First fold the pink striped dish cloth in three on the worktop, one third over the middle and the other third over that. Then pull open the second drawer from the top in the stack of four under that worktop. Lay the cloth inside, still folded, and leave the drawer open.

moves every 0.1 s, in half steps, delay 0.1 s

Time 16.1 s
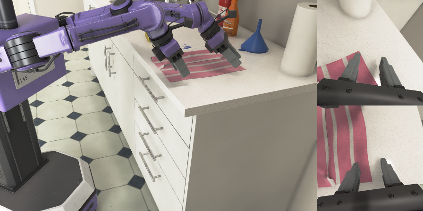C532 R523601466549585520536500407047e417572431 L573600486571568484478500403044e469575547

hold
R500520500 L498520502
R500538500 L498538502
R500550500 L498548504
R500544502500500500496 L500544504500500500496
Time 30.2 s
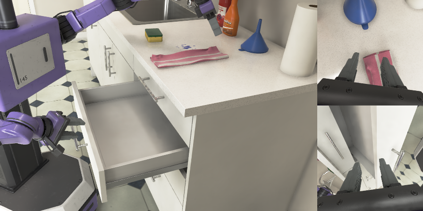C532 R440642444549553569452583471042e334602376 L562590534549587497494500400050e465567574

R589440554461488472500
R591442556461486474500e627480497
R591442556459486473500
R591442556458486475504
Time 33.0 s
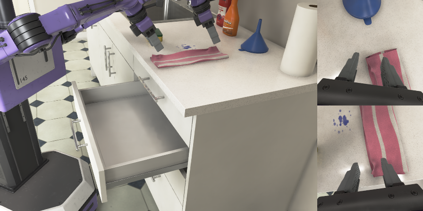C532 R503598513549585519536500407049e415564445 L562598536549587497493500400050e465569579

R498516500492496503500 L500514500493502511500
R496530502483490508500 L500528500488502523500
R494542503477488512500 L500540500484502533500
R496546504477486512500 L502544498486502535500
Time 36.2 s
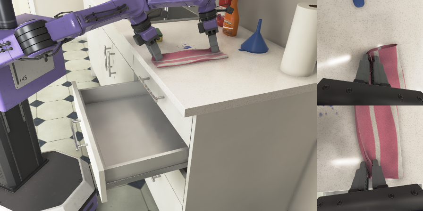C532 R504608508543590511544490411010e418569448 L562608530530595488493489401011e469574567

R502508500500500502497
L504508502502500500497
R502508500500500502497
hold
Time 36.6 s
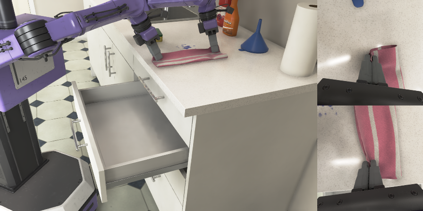C532 R504608508542590510544489411004e418569448 L562608530530595488493489401004e469574567

R502504500500502500500 L504504502
R502488498504504498500 L504486500503500494500
R504466496508506497500 L504466498503500488505
R503444492511506495505 L503444494504498482500
R499430488513506493500 L499428488504498480500
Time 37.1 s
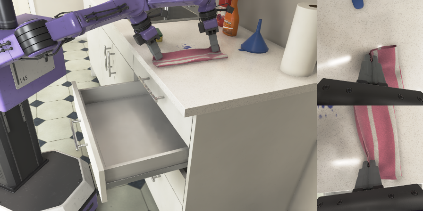C532 R504607508543590511543490410004e417569448 L562607530531594489493490401004e469574567

R496422481513506493500 L496420483506498479500e489472505
R496420477515508494500 L494418477508500479500
R497416472515508494500 L495414471510498479500
R495418469515508494500 L493418471512498481500
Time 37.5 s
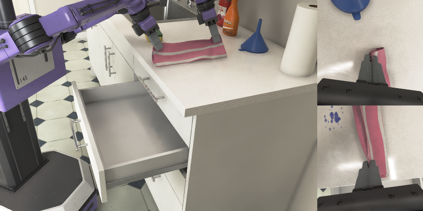C532 R504595506547587515539495408004e415565444 L562596528542591492493494400004e467569569

R495438475 L494436477
L495464487
hold
hold
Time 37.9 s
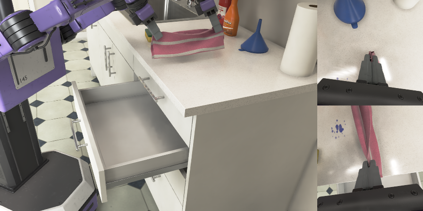C532 R503584501550585519536500407004e413561441 L561584524549587497493500400004e465564565

hold
hold
L498498498
hold
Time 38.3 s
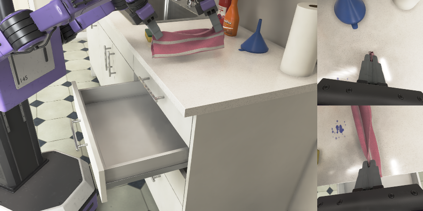C532 R503584501550585519536500407004e413561441 L561584524549587497493500400003e465564565

hold
hold
hold
hold
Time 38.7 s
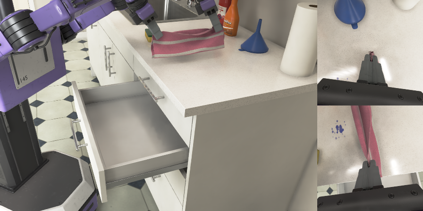C532 R504584501550585519536500407004e413561441 L561584524549587497493500400003e465564565

hold
R482498482500490502500 L476500499500490500500
R466498462500480502500 L450498499500482502500
R452496445500472502500 L426496498500474502500
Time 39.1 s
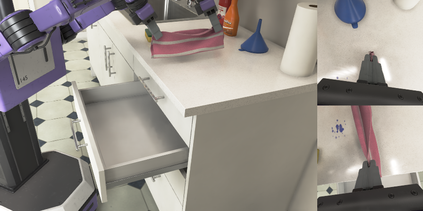C532 R503584501549585520538500407004e413561440 L560585524549587498496500400003e465564565

R444496438500470502500 L414494495500470504500
R444496438500470504500 L412498495502468504500
R448498440498470504500 L412500497502468504500
R450498440498468504500 L412500497500468504500e473472527
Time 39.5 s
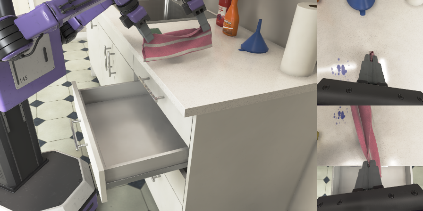C532 R493584490544585528554500416004e408561422 L546584523548588506513500401003e459558574

R450498440498468504500 L408498494500468504500e471472523
R450496440500468504500 L406496494499468506500e472472519
R452498443498468504500 L406496492499468506500
R454500443498468504500 L406500492499468506500
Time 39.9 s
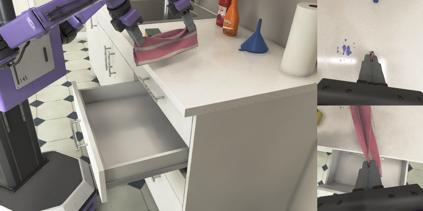C532 R486583481537586534567500426004e404563411 L531584522545589514530500404003e455553578

R456504443498468504500 L404504492497466506500
R460510443495466506500 L402512494497464510500
R466520446493462505500 L402518494495462512500
R471528447491460507500 L400526493495460513500
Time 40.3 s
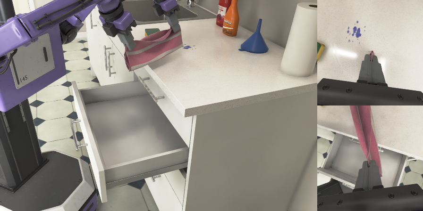C532 R479584472529588538580500440004e400565404 L516585521538590520547499412003e449548579

R475534449489458507500 L400532493492458515500
R477534451487458509500 L398536493490458515500e467476505
R479534452487458507500 L396536491488456515500e467478507
R479534455485458506500 L395536489488456515500e473484509
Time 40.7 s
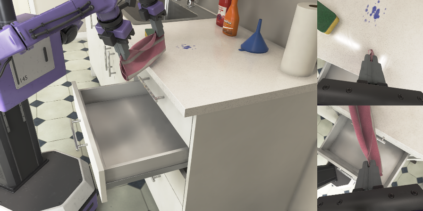C532 R475590464517591538591500459004e398566401 L501590520527594522565499424003e443544580

R481536456485458504500 L393536487486456515500e482492514
R480536458485458504500 L393536483486458515500e494504519
R482538460486458502500 L393538481487458513500e503514525
R485540466486458502500 L396540477485458512500e513522526
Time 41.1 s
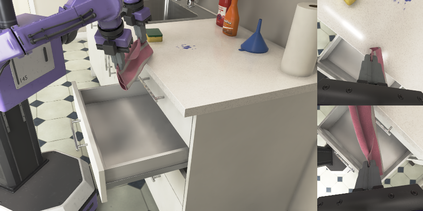C532 R472596457507594534598500481004e398567400 L484596518516597521581499441003e441543583

R491548471486460502500 L402548477485458510500e520528524
R504562480486462502500 L418562479485460510500e522530524
R517578490486464501500 L435578483485464510500e522530522
R530592501486466501500 L455592487483466508500e522530520
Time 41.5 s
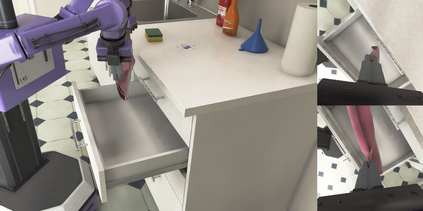C532 R472603454500596528600500500004e398567401 L472603515508598516591499458003e443546586

R538602506486468499500 L467602488483468506500e524534521
R541606508486470497500 L475606489483468506500e526536521
R543608509486470497500 L477608489483470504500e528538517
R543608509486472497500 L481606490483472504500
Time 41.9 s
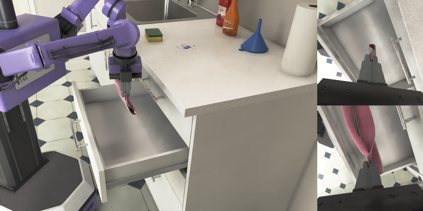C532 R478621454496598520598501519004e406573406 L466621513502600508597500476003e448553590

R541608508488474497500 L485608490486474502500
R535608508492480495500 L493608493488480501500
R527608507494486497500 L498608496492486501500
R521608506 L506608501
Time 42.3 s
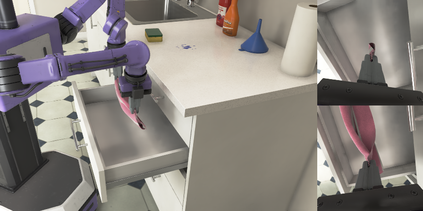C532 R484638456495599514595501531004e412580411 L464639512500600501599500488003e453558590

R517608506 L510606503
R515608506 L513608505
R512606503500500498500 L512604505
R490592495 L492592497
